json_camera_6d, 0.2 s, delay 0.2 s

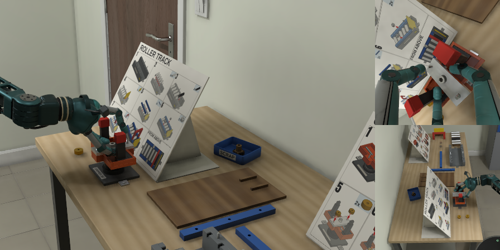R -192 40 1341, 59 55 60, -65 76 -6, 56, tips 0 -36 153, 31 18 153, -31 18 153. Base. Camera 646, 1 -92 -38
{"arm": {"position": [-0.192, 0.040, 1.341], "rotation": [0.484, 0.354, -0.800, -0.650, 0.758, -0.058], "gripper": 0.056, "thumb": [0.000, -0.036, 0.153], "index": [0.031, 0.018, 0.153], "middle": [-0.031, 0.018, 0.153]}, "base": [0.000, 0.000, 0.000]}

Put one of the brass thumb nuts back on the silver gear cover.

{"arm": {"position": [-0.203, 0.004, 1.320], "rotation": [0.484, 0.357, -0.799, -0.656, 0.752, -0.062], "gripper": 0.053, "thumb": [0.000, -0.035, 0.153], "index": [0.030, 0.017, 0.152], "middle": [-0.030, 0.018, 0.153]}, "base": [0.000, 0.000, 0.000]}
